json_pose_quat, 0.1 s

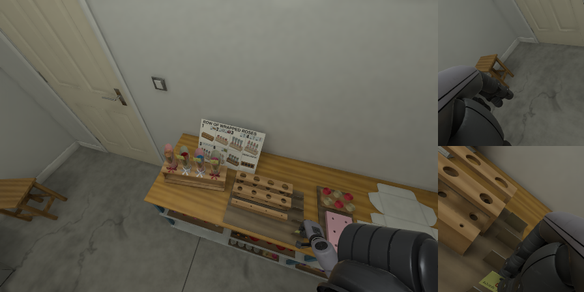R 23 -463 106, 2 -5 -100, 41 -91 5, 0, tips 15 38 125, 21 51 126, 5 52 126, -11 41 62, -27 38 55. L 476 359 333, 0 0 -100, -100 0 0, 96, tips 15 12 123, 26 -105 124, 5 -106 125, -16 -106 122, -40 -102 103. Base. Head -48 52. Camera 210 -56 1024, 41 -46 -79, -74 -67 0
{"right": {"position": [0.023, -0.463, 0.106], "rotation": [0.025, 0.977, 0.212, 0.004], "gripper": 0.000, "thumb": [0.015, 0.038, 0.125], "index": [0.021, 0.051, 0.126], "middle": [0.005, 0.052, 0.126], "ring": [-0.011, 0.041, 0.062], "little": [-0.027, 0.038, 0.055]}, "left": {"position": [0.476, 0.359, 0.333], "rotation": [0.000, 0.707, -0.707, 0.000], "gripper": 0.096, "thumb": [0.015, 0.012, 0.123], "index": [0.026, -0.105, 0.124], "middle": [0.005, -0.106, 0.125], "ring": [-0.016, -0.106, 0.122], "little": [-0.040, -0.102, 0.103]}, "base": [0.000, 0.000, 0.000], "head": [-0.839, 0.908]}

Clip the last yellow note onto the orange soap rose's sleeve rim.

{"right": {"position": [0.052, -0.466, 0.121], "rotation": [0.029, 0.976, 0.216, 0.007], "thumb": [0.015, 0.044, 0.123], "index": [0.021, 0.047, 0.125], "middle": [0.005, 0.050, 0.125], "little": [-0.027, 0.039, 0.055]}}
